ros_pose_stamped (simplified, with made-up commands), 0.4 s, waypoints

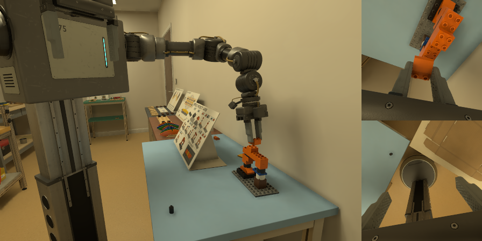R 363 -133 486, 0 0 -100, 0 -100 0, 110. L 593 343 200, 18 -11 -98, 55 84 1, 31. Camera 739 -378 439, -53 81 -23, 84 54 -3
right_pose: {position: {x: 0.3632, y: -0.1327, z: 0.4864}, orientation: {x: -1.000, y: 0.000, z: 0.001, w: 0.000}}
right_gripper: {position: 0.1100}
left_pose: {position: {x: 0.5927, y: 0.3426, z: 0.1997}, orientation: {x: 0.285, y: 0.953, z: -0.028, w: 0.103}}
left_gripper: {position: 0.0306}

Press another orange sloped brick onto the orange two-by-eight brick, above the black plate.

right_pose: {position: {x: 0.3633, y: -0.1325, z: 0.4865}, orientation: {x: -1.000, y: 0.000, z: 0.000, w: 0.000}}
left_pose: {position: {x: 0.5571, y: 0.4049, z: 0.1926}, orientation: {x: 0.382, y: 0.918, z: -0.040, w: 0.098}}
left_gripper: {position: 0.0196}
